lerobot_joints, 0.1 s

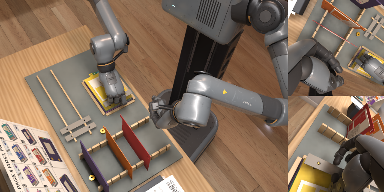R joints 14 63 -53 131 43 -46 3, 398 -99 51, 0 0 -100, 46 89 0, 7, tips 17 29 108, 25 61 109, 6 45 64, -13 42 57. L joints 30 57 -23 125 99 -91 111, 432 85 257, -50 -79 -36, -34 -20 92, 5, tips 17 -36 124, 24 -58 124, 6 -58 124, -14 -58 121. Torso joints 730. Camera 903 357 1091, -47 -31 -83, -63 77 6
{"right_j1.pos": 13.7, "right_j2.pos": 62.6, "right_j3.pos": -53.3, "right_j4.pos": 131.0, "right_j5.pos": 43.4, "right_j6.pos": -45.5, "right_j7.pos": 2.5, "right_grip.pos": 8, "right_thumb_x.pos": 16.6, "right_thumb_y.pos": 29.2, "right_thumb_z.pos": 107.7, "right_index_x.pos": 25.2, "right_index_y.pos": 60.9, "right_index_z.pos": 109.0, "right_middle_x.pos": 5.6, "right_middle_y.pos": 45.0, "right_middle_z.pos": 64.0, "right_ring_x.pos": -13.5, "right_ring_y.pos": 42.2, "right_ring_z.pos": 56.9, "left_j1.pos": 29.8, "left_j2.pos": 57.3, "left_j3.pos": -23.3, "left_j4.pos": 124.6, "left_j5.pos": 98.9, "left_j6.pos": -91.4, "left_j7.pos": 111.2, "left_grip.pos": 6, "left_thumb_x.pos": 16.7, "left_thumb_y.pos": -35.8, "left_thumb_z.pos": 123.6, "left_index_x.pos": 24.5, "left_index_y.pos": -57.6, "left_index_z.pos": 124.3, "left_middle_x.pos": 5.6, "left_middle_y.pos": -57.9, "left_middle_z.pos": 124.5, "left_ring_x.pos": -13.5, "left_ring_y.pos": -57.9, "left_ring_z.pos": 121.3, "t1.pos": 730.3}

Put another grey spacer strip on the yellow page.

{"right_j1.pos": 13.7, "right_j2.pos": 62.4, "right_j3.pos": -53.4, "right_j4.pos": 130.7, "right_j5.pos": 43.3, "right_j6.pos": -45.3, "right_j7.pos": 2.4, "right_grip.pos": 0, "right_thumb_x.pos": 18.8, "right_thumb_y.pos": 41.1, "right_thumb_z.pos": 102.6, "right_index_x.pos": 24.2, "right_index_y.pos": 50.0, "right_index_z.pos": 103.0, "right_middle_x.pos": 5.6, "right_middle_y.pos": 44.6, "right_middle_z.pos": 64.5, "right_ring_x.pos": -13.4, "right_ring_y.pos": 42.4, "right_ring_z.pos": 57.4, "left_j1.pos": 29.8, "left_j2.pos": 57.3, "left_j3.pos": -23.3, "left_j4.pos": 124.6, "left_j5.pos": 98.9, "left_j6.pos": -91.4, "left_j7.pos": 111.2, "left_grip.pos": 6, "left_thumb_x.pos": 17.3, "left_thumb_y.pos": -36.4, "left_thumb_z.pos": 123.2, "left_index_x.pos": 24.3, "left_index_y.pos": -57.0, "left_index_z.pos": 124.5, "left_middle_x.pos": 5.6, "left_middle_y.pos": -58.0, "left_middle_z.pos": 124.5, "left_ring_x.pos": -13.9, "left_ring_y.pos": -57.8, "left_ring_z.pos": 121.3, "t1.pos": 730.3}
